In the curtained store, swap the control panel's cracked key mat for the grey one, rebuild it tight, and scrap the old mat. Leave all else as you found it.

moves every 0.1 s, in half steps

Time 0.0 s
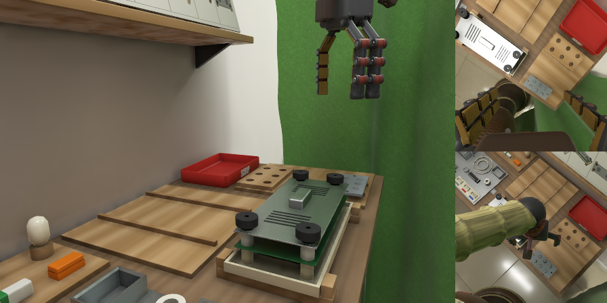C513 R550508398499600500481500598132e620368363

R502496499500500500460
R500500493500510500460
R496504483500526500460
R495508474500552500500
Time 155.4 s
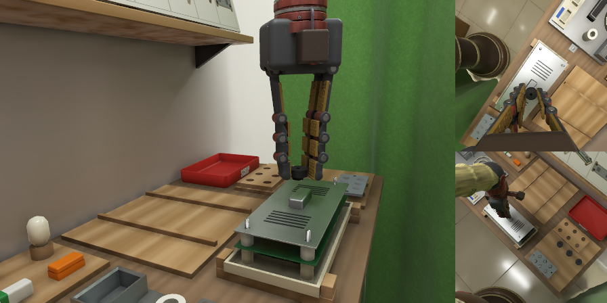C513 R523527357500600499402499482024e596382350

R514496598502614499500
R513498597502614499500
R513498597503614498500
R510498596503614498500
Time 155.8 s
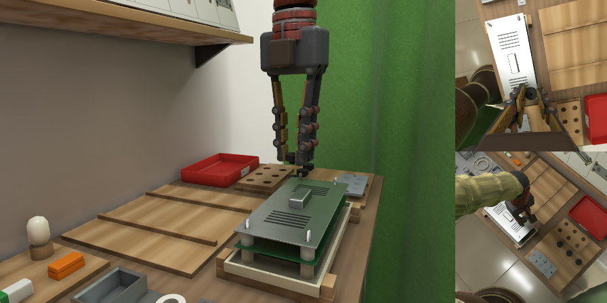C513 R526526380500600499426501567024e597382360

R510498596504614500500
R512500595503614501500
R512508592503614501500
R511530583502610499500
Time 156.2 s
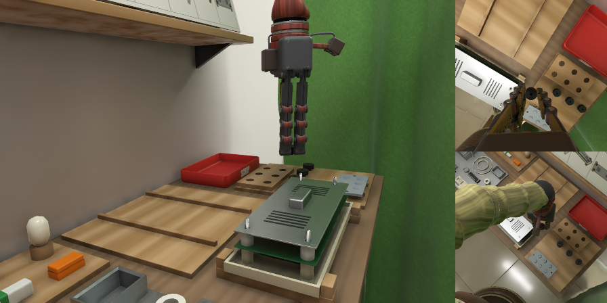C513 R527528399500600499497501600024e596384369

R510554567502602499500
R508574542502578499500
R504576521503550501500
R503560505503524501500
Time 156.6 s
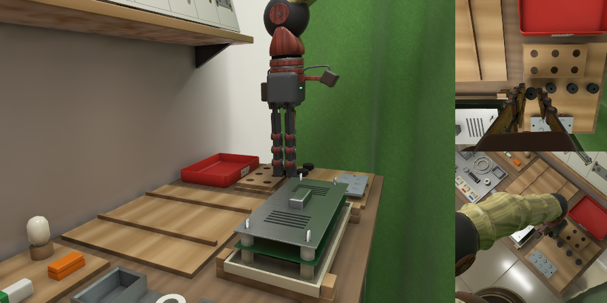C513 R528543408501600499545500589024e590393377

R502536499
R502514496
R502502496501500502500
hold
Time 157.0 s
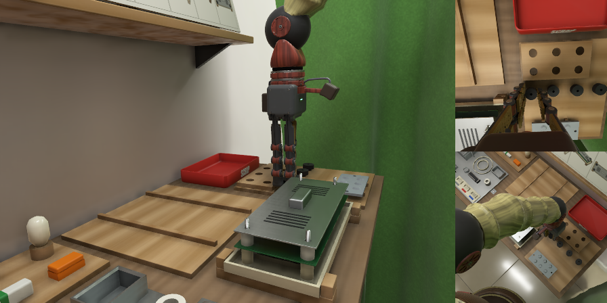C513 R528547408500600500546500589024e588396378

hold
R502498499
hold
hold
R502496496
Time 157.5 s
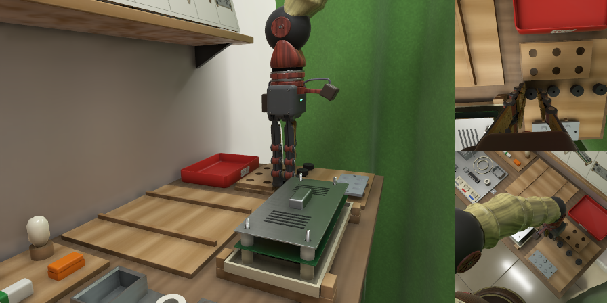C513 R528547408500600500546500589024e588396378

hold
hold
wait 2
R502500499
R503502498
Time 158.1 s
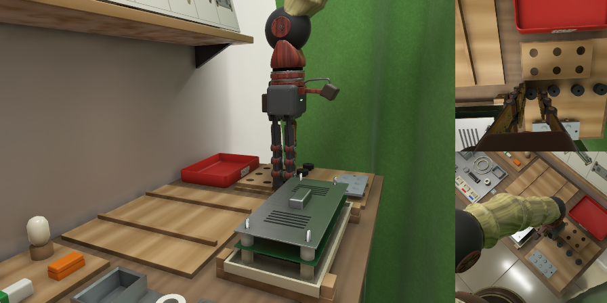C513 R528547408500600500546500589024e588396378

R503506498
R502506499
R502506499
R502502499
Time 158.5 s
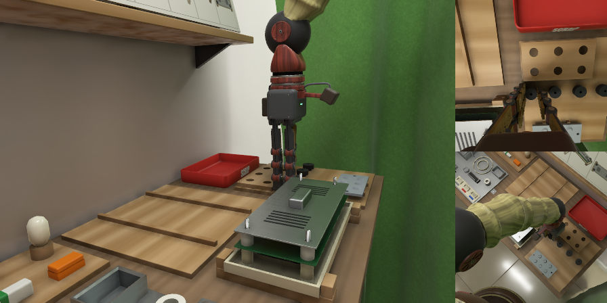C513 R528549408500600500546500589024e587398379

R502502499
R503496498
hold
R502496499
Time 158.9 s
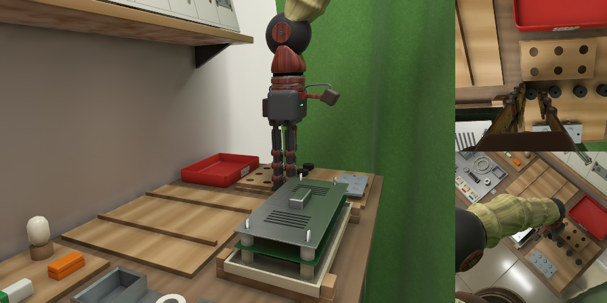C513 R528549407500600500546500589024e587398379

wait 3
R502496499500500500515
R502496499500500500513
hold
hold
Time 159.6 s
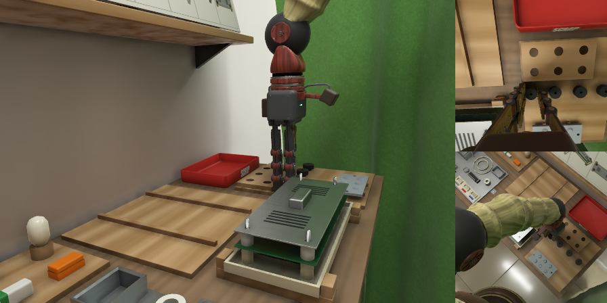C513 R528549408500600500546500589024e587398379

hold
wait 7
R503496498
hold
hold
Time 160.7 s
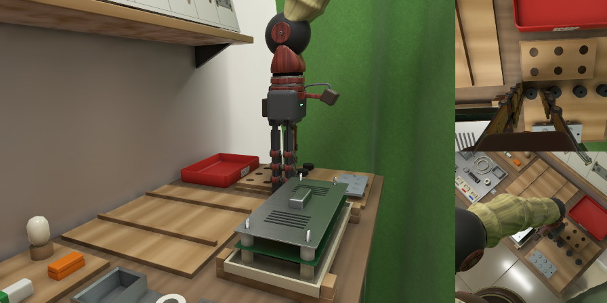C513 R528549407500600500546500589038e587398379

hold
R502482499
R502466499
R502438496500506500500
R504420488500512500500
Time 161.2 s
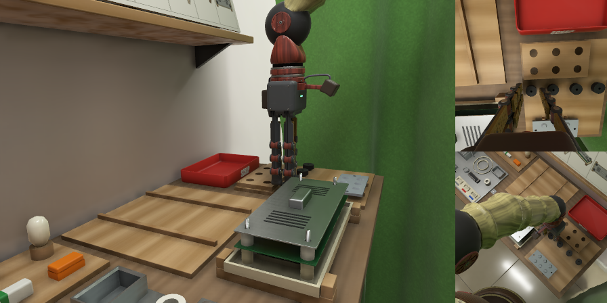C513 R528543407500600500548500588037e590394377

R499410469500528500500
R497418447500546500500
R494442421500568500500
R493468402501584497500
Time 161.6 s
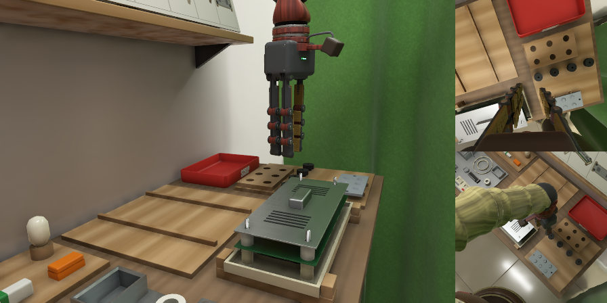C513 R528527398499600500572500569038e597384369

R494488392499596498500
R493494390500600500500
R496498391500600500500
R494498392500596500500
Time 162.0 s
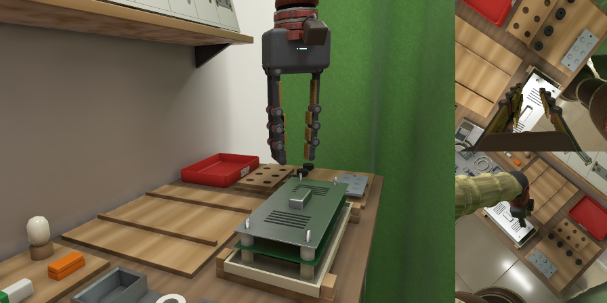C513 R526526375500600501600500508038e597382358

R495502403498584501500
R495506420498568501500
R500510448498546501500
R499512472498528501500
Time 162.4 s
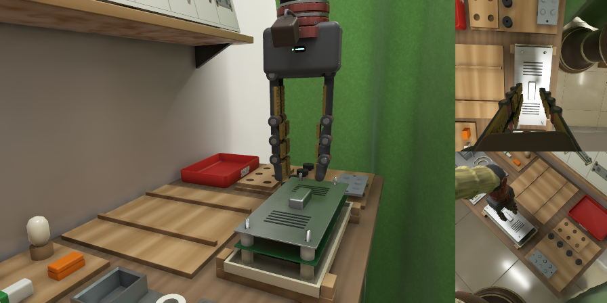C513 R525528359500600501591500459038e596382351

R501506490498514501500
hold
hold
hold
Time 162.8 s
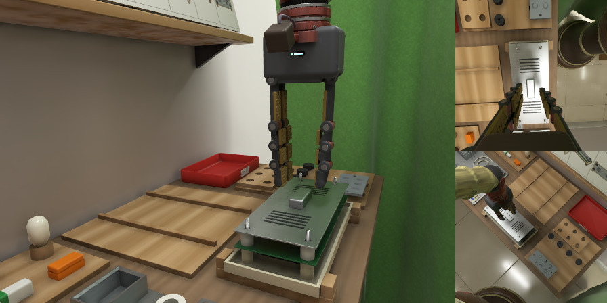C513 R525529357500600500589500454037e595382350

hold
R501498502
hold
R501498502
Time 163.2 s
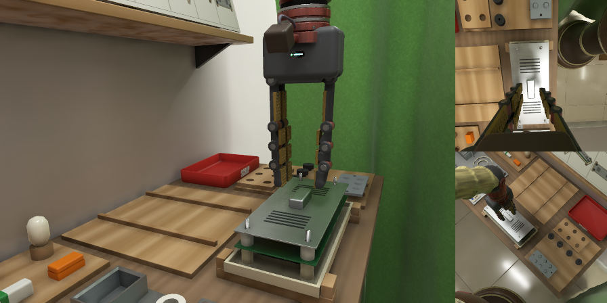C513 R524529358500600500589500454038e595383350

hold
hold
R502510499500500500496
R502522499
R502530499
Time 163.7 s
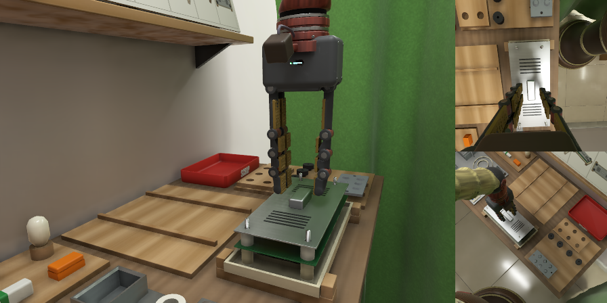C513 R524533358500600500589500454038e594384351

R502524499500500500506
R503514501
hold
hold
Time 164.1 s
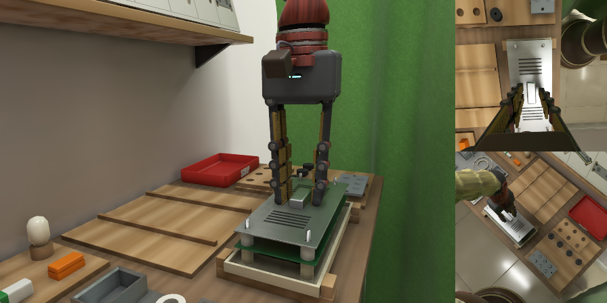C513 R524536358500600500589500454033e591386351

hold
hold
hold
R502496499500500500477
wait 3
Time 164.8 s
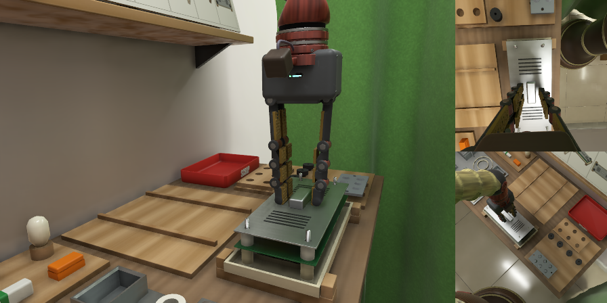C513 R524536357500600500589500454033e591386351

hold
hold
hold
hold
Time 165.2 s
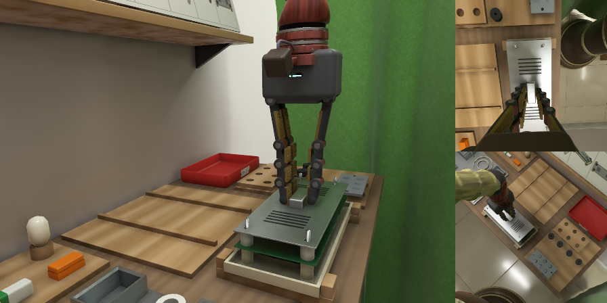C513 R524536358500600500589500454019e591386351

hold
hold
R503490501
R503476501
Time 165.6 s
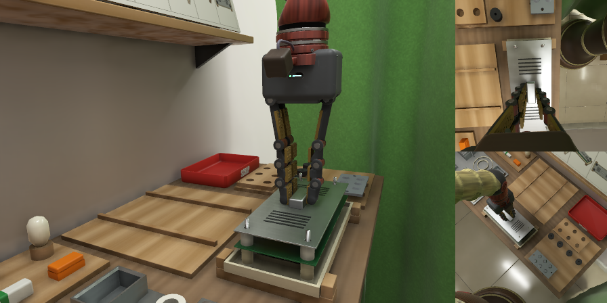C513 R524535358500600500589500454019e592386351

R501462509
R499454524
R500460555
R500472588
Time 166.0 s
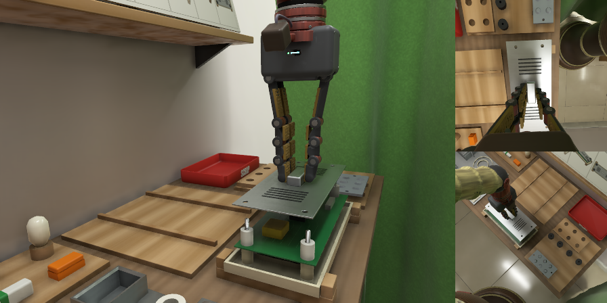C513 R524528363500600500589500454019e596382353

R500486610
R500494617
R500498617
R500496617
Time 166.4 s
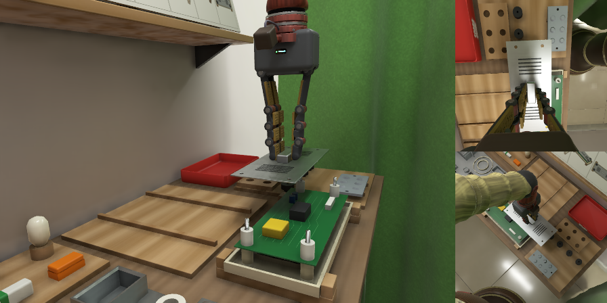C513 R524527386500600499589499454019e595384364

R500496617
R500496617
R500498617
R500498617
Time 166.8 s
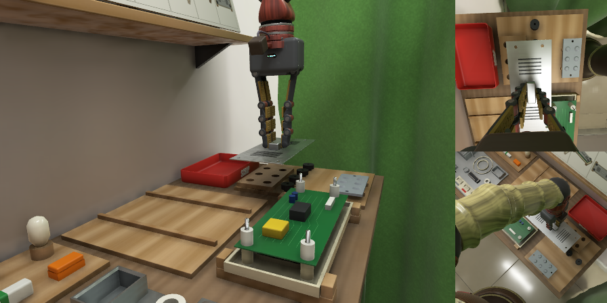C513 R523527410500600499589499454019e594388376

R500508610
R500528600
R501552575
R502570547501502502500
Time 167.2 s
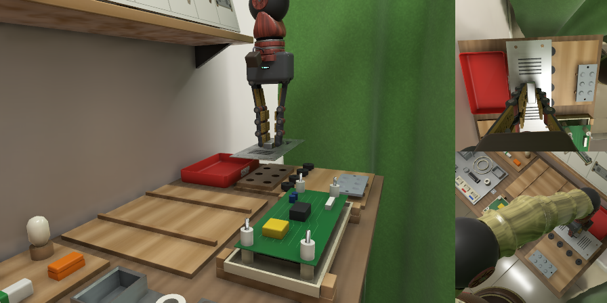C513 R523533431501600499589499454019e590396387

R500566519
R500548504
R501522497
R504508495
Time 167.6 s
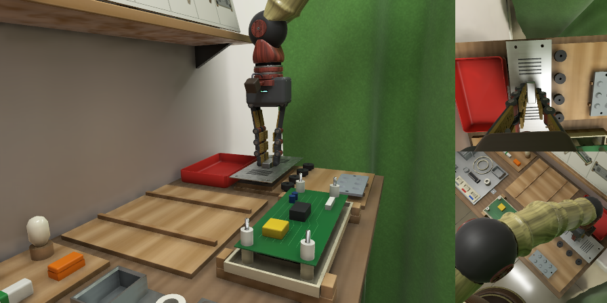C513 R523544434500600500588500453019e587403391

hold
hold
hold
R502498499
